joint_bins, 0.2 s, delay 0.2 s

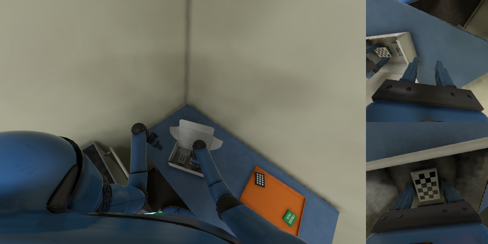R joints -33 20 67 0 -86 -55, 475 43 26, 0 0 -100, -100 2 0, 70. L joints 24 4 105 19 -105 -39, 458 312 130, 17 -26 -95, 36 91 -19, 44. Torso joints 771. Base. Camera 104 23 893, 61 19 -77, 30 -95 0

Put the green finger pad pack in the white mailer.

128 126 144 128 113 128 188 128 128 128 128 128 128 119 128 128 128 128
